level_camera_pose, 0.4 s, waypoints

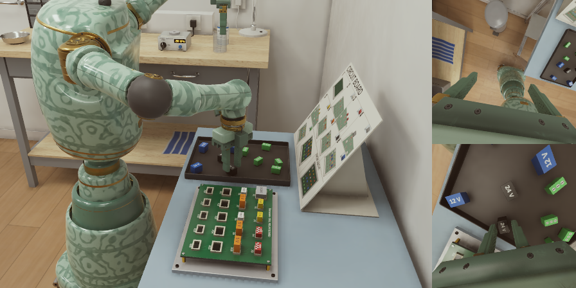R 47 616 1009, 0 100 -1, 76 1 65, 32. L 27 337 1475, 0 100 0, -4 0 -100, 110. Base. Camera 654, 0 48 88, 100 0 0
R512654502500600499576501565032 L507584619500600500496500400110 B500500500

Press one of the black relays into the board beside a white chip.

R512656502500600499576501565000 B500501500
